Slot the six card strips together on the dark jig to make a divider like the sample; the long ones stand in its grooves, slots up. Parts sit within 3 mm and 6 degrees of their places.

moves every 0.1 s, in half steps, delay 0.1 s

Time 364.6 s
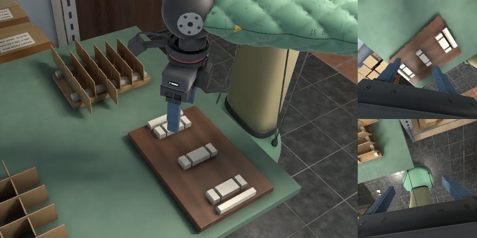C544 R467618537500600501448500585110e399583640 L506632389499600500536500593075e633578393

L462510556500512500500
L460512564500514500494
L458512567500516500500
L455512571500518500494
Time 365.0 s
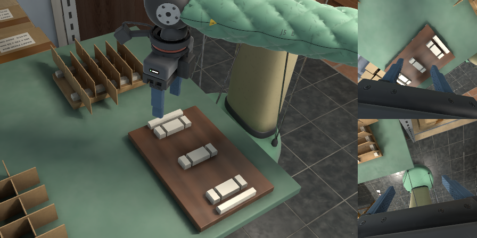C544 R467618537500600501448500585110e399583640 L498635401500600499546501589064e622591394

L450512574500518500500
L447512573500518500494
L444512572500516500500
L446510572500516500494
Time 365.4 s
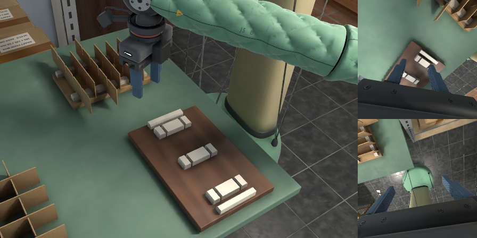C544 R467618537500600501448500585110e399583640 L488638415500600499556501583052e611601396

L447510573500518500500e423526502
L450512574501518502494e425518501
L448512575501518502500
L446512576500518500494e418530514
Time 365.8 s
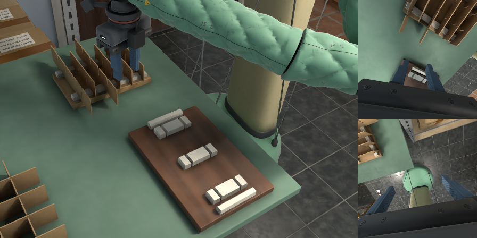C544 R467618537500600501448500585110e399583639 L476641431500600500567501574040e596607398

L444512575500518500500e413520512
L445512574500516500495e414502502
L450512570500516500500e420502504
L455510562501516502496
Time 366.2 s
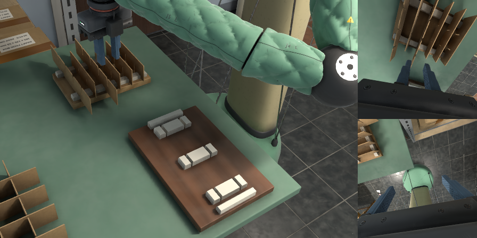C544 R467618537500600501448500585110e399583639 L462645449500600499577500564029e574611400

L462508556501512502500
L472506548500510500500
L480502534500508500500
L488500520
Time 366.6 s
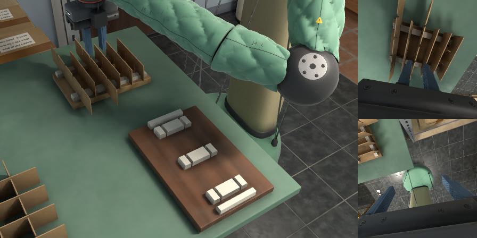C544 R467618537500600501448500585110e399583639 L454647460500600500583500556025e564615404

L496498509498502501500
hold
L503498501
hold
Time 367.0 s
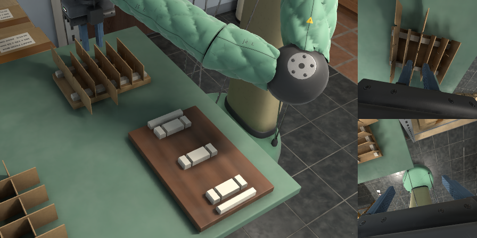C544 R467618537500600501448500585110e399583639 L453648462500600499584501555025e563616405

hold
hold
L500498500
hold
L502498499
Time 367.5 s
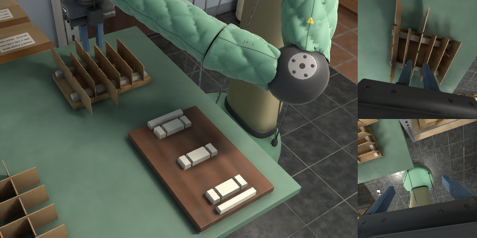C544 R467618537500600501448500585110e399583639 L453648462500600499584501555025e563616405

hold
hold
hold
L503504501
L503514501
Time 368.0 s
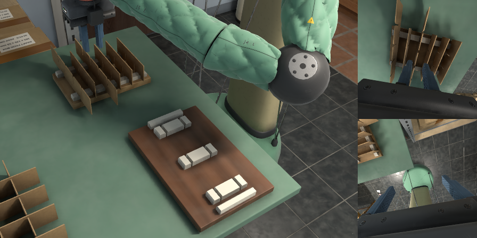C544 R467618537500600501448500585110e399583639 L453648462499600499584501555025e563615405

L502524499
L500532500
L502534499
L502534499
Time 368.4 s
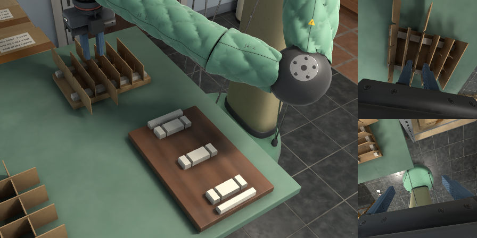C544 R467618537500600501448500585110e399583639 L453654461500600499584501555025e565617406

L502536499
L503536501
L504528500
L502516499
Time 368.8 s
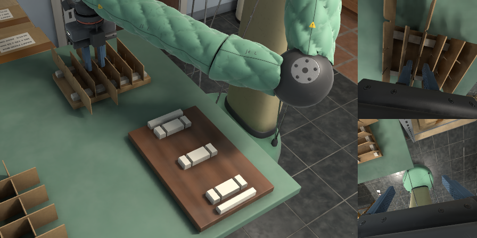C544 R467618537500600501448500585110e399583639 L453663461500600499584501555025e567619407

L502508499
hold
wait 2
L501496502500502500492
L498496501500502500484
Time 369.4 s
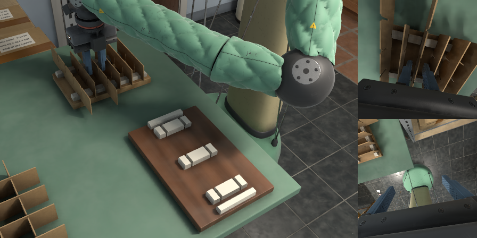C544 R467618537500600501448500585110e399583639 L453665461500600499584501555025e567619407

hold
L500498500503500501475
L501498502
L501498502500500500500
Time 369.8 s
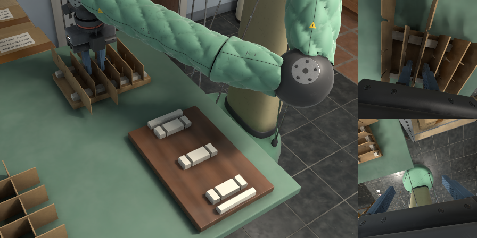C544 R467618537500600501448500585110e399583639 L453665460499600500584500554025e567619407

hold
hold
hold
L501492502
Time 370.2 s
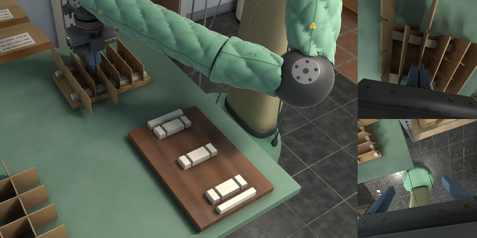C544 R467618537500600501448500585110e399583639 L453665460500600500584500554002e567619407

L501484502
L501476502
L500466500
L500454500
